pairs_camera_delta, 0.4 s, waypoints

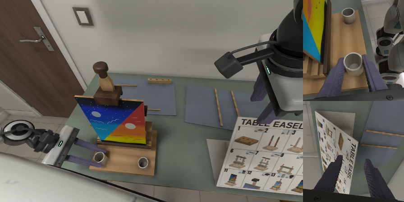R 264 17 300, 42 45 79, 11 -89 45, 49. L -201 223 486, 70 51 50, -9 76 -64, 39. Base. Head 15 50. Camera 1364, 0 -64 -77

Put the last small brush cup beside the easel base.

R: position x=+0 y=+0 z=+0 | L: position x=+0 y=+6 z=+8 rotation rx=-0.1 ry=+0.0 rz=+0.0 grip=-39 | base forward=+0 left=+0 turn_left=+0.0
